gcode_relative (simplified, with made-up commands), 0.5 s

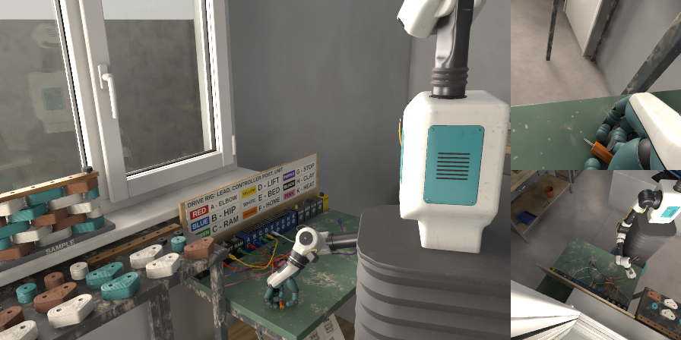R 379 -136 -3, -12 25 -96, 90 43 0, 12, tips 17 28 106, 17 66 108, 6 44 74, -10 40 66, -21 40 59. Base. Camera 111 905 783, 29 -91 -30, -95 -29 -4

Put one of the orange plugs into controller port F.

G91 G1 X3.0 Y-7.7 Z0.2 A0.0 B0.0 C0.0 S12.0
